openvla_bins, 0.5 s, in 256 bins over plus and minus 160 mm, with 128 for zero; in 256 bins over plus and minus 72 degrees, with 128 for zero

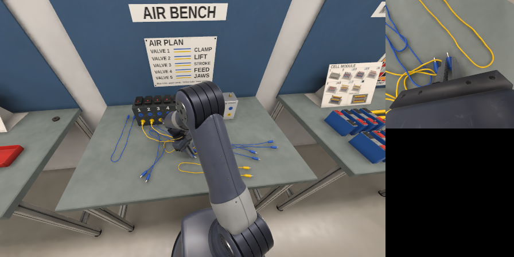R -7 137 747, 43 78 45, -52 62 -59, 12. Base. Camera 657, 0 -69 -72

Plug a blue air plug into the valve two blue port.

96 85 113 128 105 104 0 128 128 128
